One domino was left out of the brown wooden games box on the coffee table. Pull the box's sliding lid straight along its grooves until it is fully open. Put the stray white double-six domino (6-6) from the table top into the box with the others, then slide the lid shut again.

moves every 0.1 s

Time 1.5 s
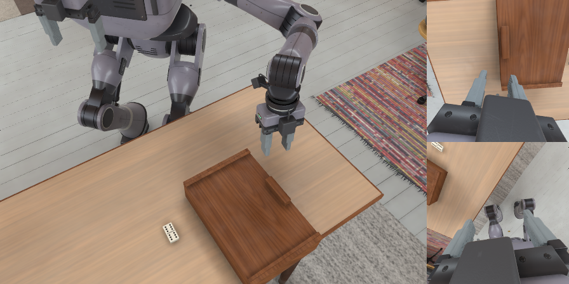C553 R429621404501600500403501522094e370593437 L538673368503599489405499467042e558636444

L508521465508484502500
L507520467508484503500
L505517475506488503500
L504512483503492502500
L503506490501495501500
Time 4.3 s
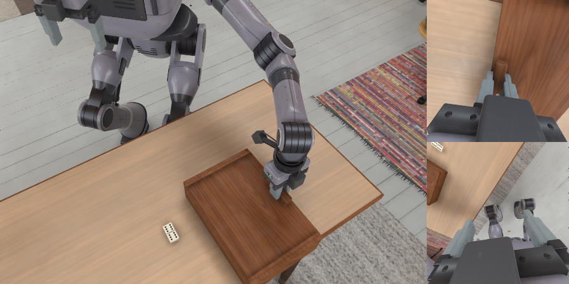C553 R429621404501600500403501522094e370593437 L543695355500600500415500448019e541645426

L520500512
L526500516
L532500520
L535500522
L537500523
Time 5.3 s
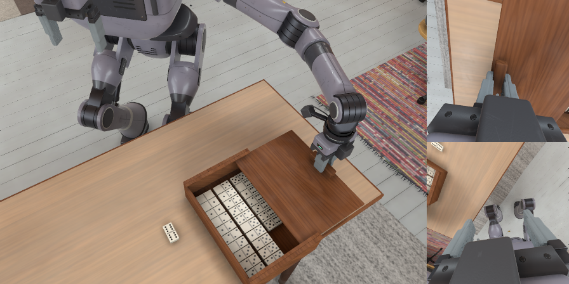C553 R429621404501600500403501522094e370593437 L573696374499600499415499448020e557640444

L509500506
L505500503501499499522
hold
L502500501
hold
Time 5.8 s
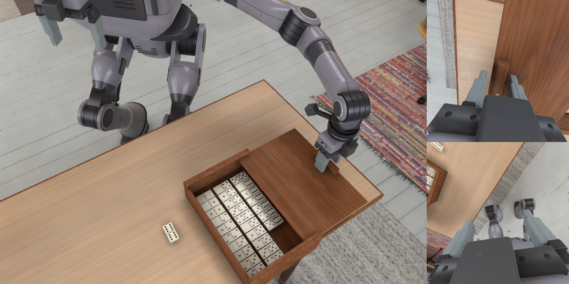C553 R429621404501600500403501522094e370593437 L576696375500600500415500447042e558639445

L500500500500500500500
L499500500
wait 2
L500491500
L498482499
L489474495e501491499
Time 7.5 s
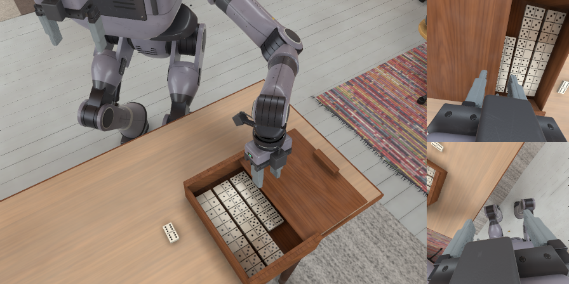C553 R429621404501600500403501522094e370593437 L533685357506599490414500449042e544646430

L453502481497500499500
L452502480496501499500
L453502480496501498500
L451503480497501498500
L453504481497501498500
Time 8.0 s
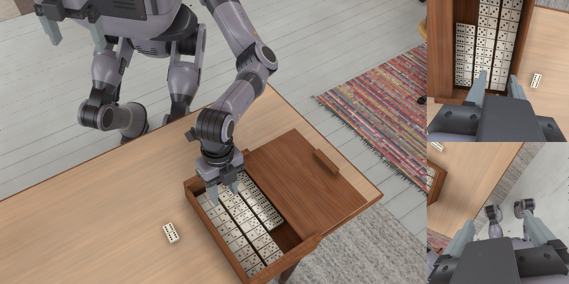C553 R429621404501600500403501522094e370593437 L507686346510598484414500450042e527649419

L453506480496501498500
L453509480496501498500
L456515482497501499500
L462518484497500499500
L472518488497500499500
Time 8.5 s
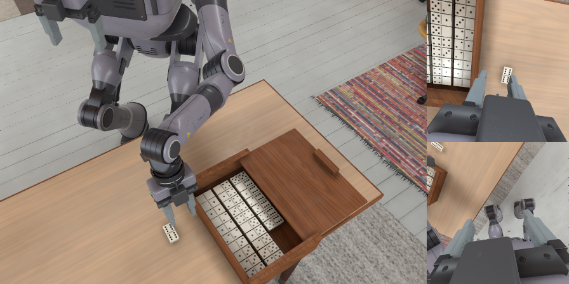C553 R429621404501600500403501522094e370593437 L481692335513597478413500451042e506648411

L482515493
L493509497
L498503499
hold
hold
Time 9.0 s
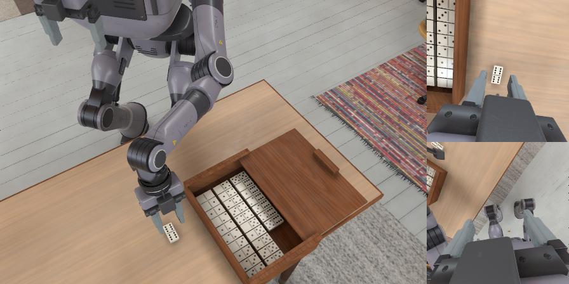C553 R429621404501600500403501522094e370593437 L476696333513596476413500451042e501648411

L499508500500501500500
L498517501
L498526502e497506503
L498531501e496506503
L498527501e494506503
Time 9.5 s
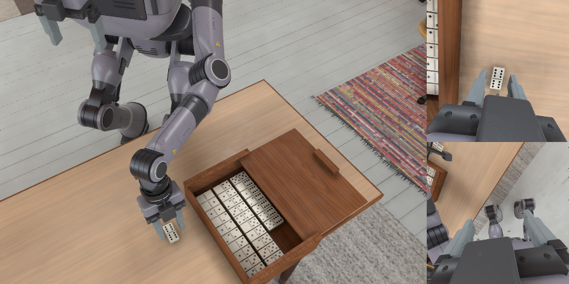C553 R429621404501600500403501522094e370593437 L475708334513596476412500452042e499650412

L499519500500501500500
L500511500
L500506500
L500502500
hold
L500500500500500500460
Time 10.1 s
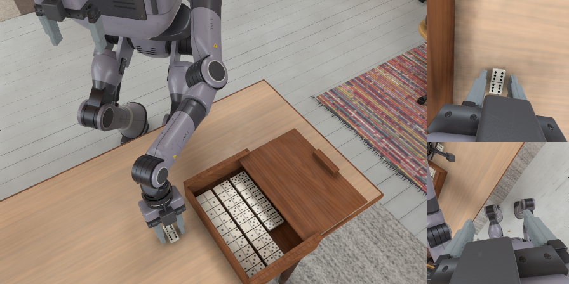C553 R429621404501600500403501522094e370593437 L475712334513596476412500453042e498652412

L500500500500500500460
L500500500500500500460
hold
L500500500500500500464
hold
L500499500
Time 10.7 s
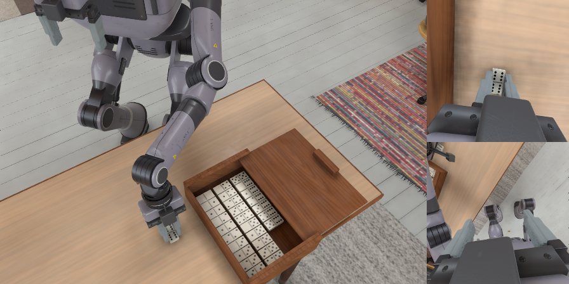C553 R429621404501600500403501522094e370593437 L475712334513596476412500453023e498652412

L500492500
L500484500
L500473500
L501465500
L500460500
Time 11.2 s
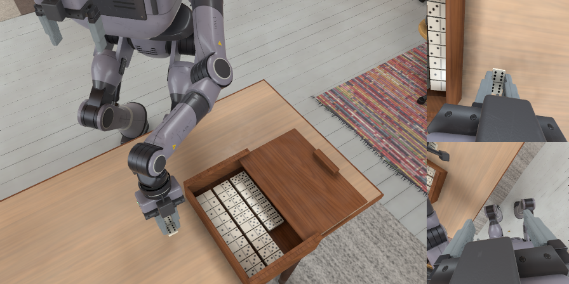C553 R429621404501600500403501522094e370593437 L475699334513596476412500453023e501649411

L500461500
L500470500
L500480500
L500490500
hold
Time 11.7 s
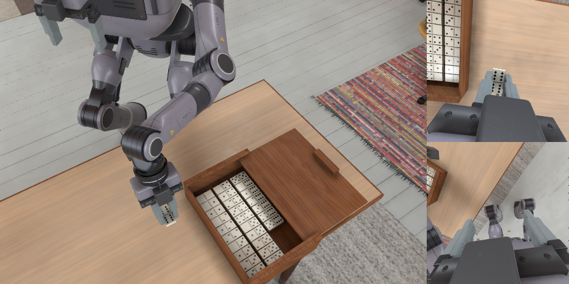C553 R429621404501600500403501522094e370593437 L475687334513596476412500453023e502645410

hold
hold
L507500501500499500500
L517500502
L529500503500499500500
L537500505500499500500
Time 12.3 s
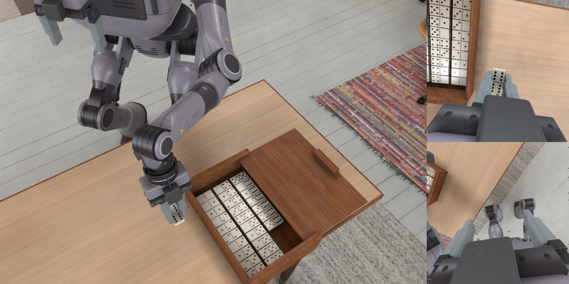C553 R429621404501600500403501522094e370593437 L480687334513596476412500452023e507646411

L544501506500498500500e534503509
L547501506500498500500e535501511
L548502506500498500500e532501512
L546502505500498500500e529499512
L545502505500498500500e526499512
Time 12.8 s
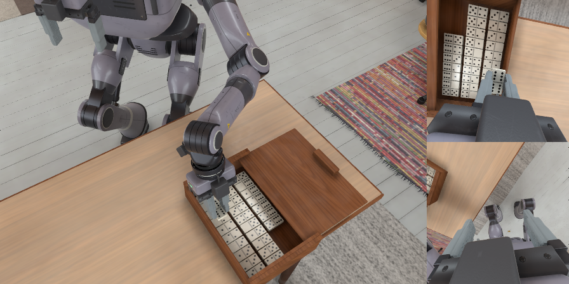C553 R429621404501600500403501522094e370593437 L506688338514596476414500449023e525647417

L541502505
L531501504500499500500
L521501503
L511500501
hold
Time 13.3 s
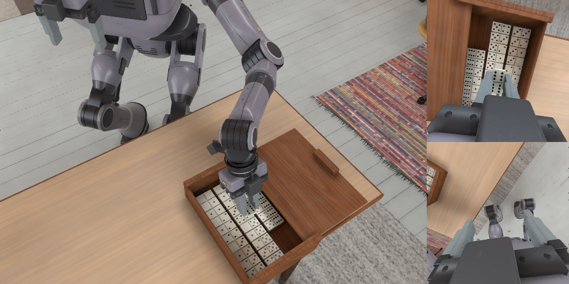C553 R429621404501600500403501522094e370593437 L521689340514596477415500447023e533647421

L500500500
hold
L500502500
L498510500
L497520501
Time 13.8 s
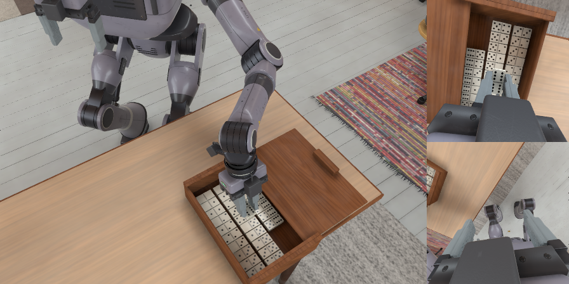C553 R429621404501600500403501522094e370593437 L521692340514596477415500447023e532647421

L498526500
L499527500
L499525500
L500523500
L500518500
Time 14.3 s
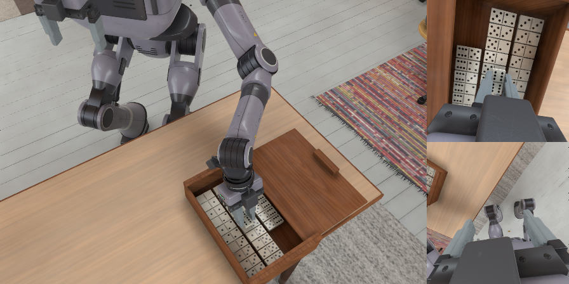C553 R429621404501600500403501522094e370593437 L520704340514596477415500447023e530652423

L500513500
L500507500
L500504500500500500514
L500502500500500500509
hold
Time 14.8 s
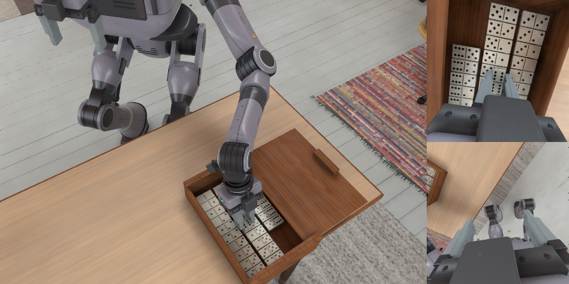C553 R429621404501600500403501522094e370593437 L520708340514596476415500447031e529653423

hold
hold
hold
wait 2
L500491500
L501479500
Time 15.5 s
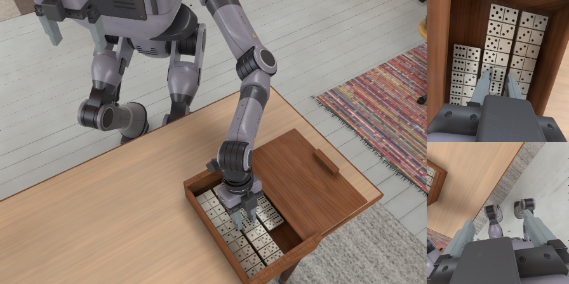C553 R429621404501600500403501522094e370593437 L520706340514596476415500447032e530653423

L504466502
L508458506501500501468
L519459512502500502500
L530466519504500502500
L539479524505500502500e529486517
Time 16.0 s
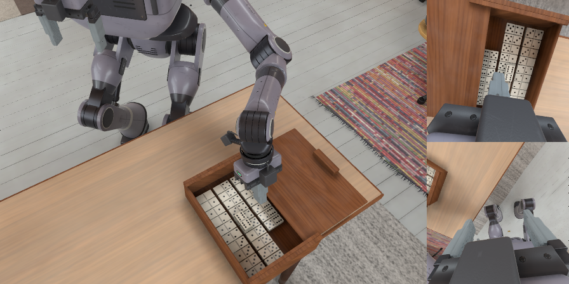C553 R429621404501600500403501522094e370593437 L530686346512597480415500447000e538647425

L543491528505500503500e531488522
L545500529505500503500e529490524
L545503528505501503500
L545504529506500503500
L546504529506500503500
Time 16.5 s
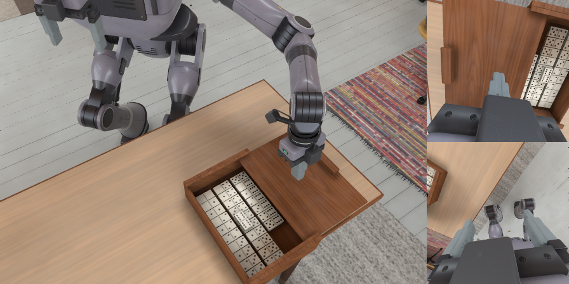C553 R429621404501600500403501522094e370593437 L555686362507599490415500447000e553641438

L546504529505500503500
L545504529505500503500
L543503528505500503500
L541503526505500503500
L533502521504500502500
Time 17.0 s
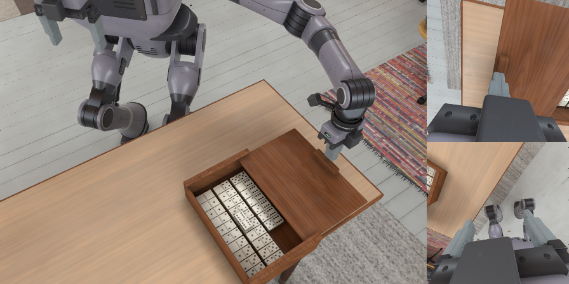C553 R429621404501600500403501522094e370593437 L578688377501600498415500447000e561634448

L521502515503500501500
L511501508
hold
L500500500500500500500
hold
L500502500
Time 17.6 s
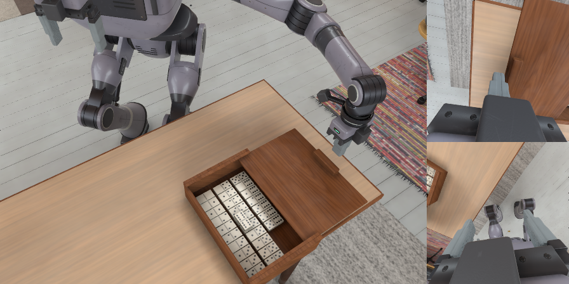C553 R429621404501600500403501522094e370593437 L582688380500600500415500448000e562633449

L500507500
L499513501
L497517500
L494517497
L489511494
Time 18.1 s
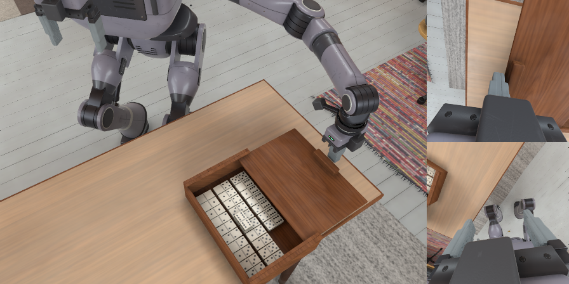C553 R429621404501600500403501522094e370593437 L580696379500600500415500448000e561636449

L484503490
L476500486
L470500482
L467500480
L465500478
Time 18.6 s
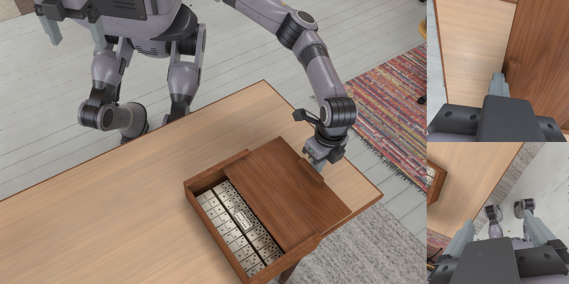C553 R429621404501600500403501522094e370593437 L566696370500600500415500448000e556640443

L464500477
L464500477
L466500479
L470501481
L477501486
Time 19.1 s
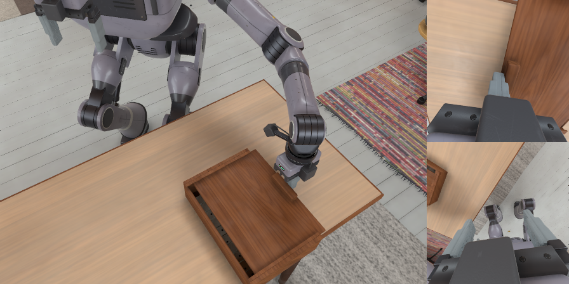C553 R429621404501600500403501522094e370593437 L548696359500600500415500448000e546645432

L484500490
L492500495
hold
L499500500
hold
hold
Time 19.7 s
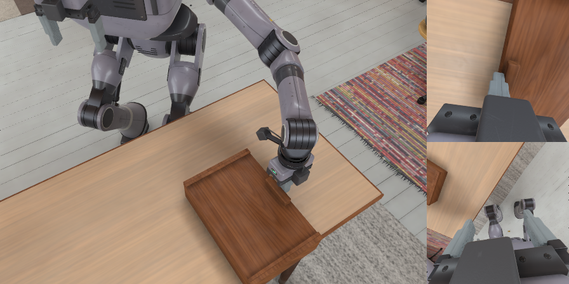C553 R429621404501600500403501522094e370593437 L545696357500600500415500448000e544645429

L504493503
L509484506
L513471508
L514462508500500500540
L513455508500500500540
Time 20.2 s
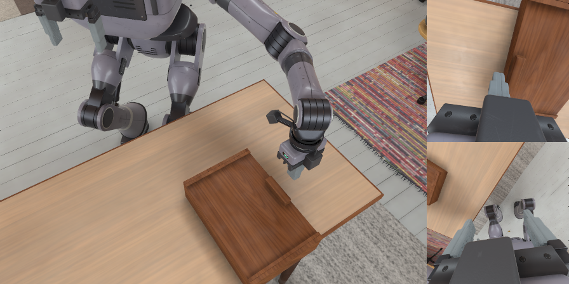C553 R429621404501600500403501522094e370593437 L550685360500600500415500448000e548641431

L511456507500500500540
L508465505501500500540
L505477504501500500540
L502489502500500500540
L501496501500500500540
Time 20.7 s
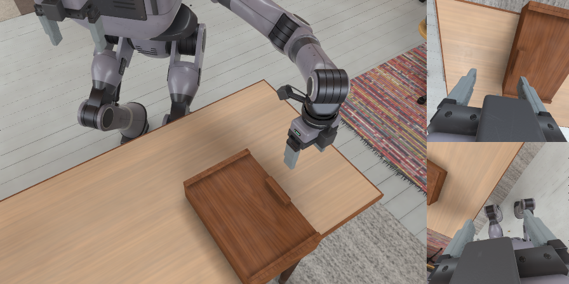C553 R429621404501600500403501522094e370593437 L553668363500600500415500448090e550635431

L500500500500500500515
hold
hold
hold
hold
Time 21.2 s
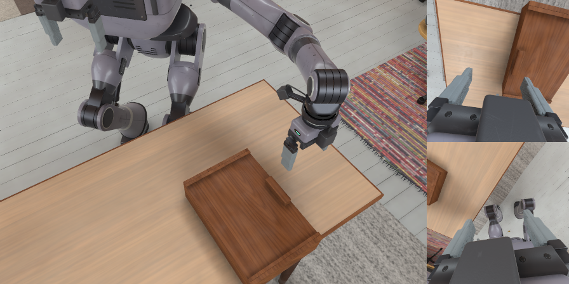C553 R429621404501600500403501522094e370593437 L553668362500600500415500448094e550635431

hold
hold
hold
hold
hold
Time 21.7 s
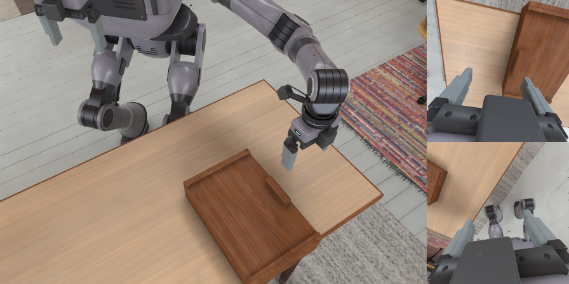C553 R429621404501600500403501522094e370593437 L553668362500600500415500448094e550635431

done
